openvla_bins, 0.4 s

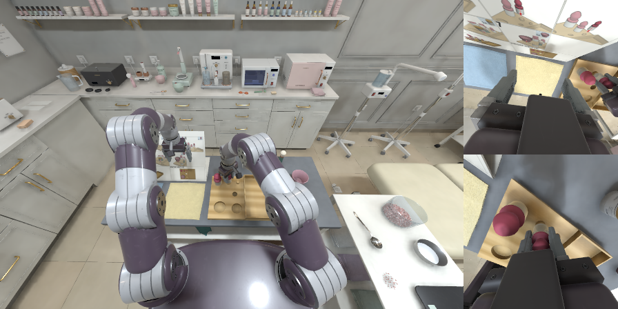R -17 132 859, 0 66 75, 70 -54 47, 33. L -263 21 785, 0 67 74, 100 0 0, 94. Base. Head 0 48. Camera 803, 0 -67 -75

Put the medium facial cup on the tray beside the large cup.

128 131 130 130 127 129 61 128 128 128 128 128 128 255 128 128 128 128 128
